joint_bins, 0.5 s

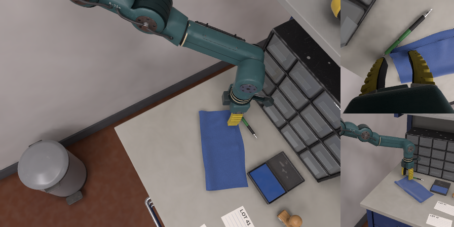R joints -48 15 41 19 1 -75 -15, 352 303 21, -1 0 -100, 89 -46 -1, 55. Torso joints 465. Camera 567 -57 863, -34 20 -92, 49 87 1

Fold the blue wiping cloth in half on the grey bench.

128 123 136 131 132 121 127 152 128
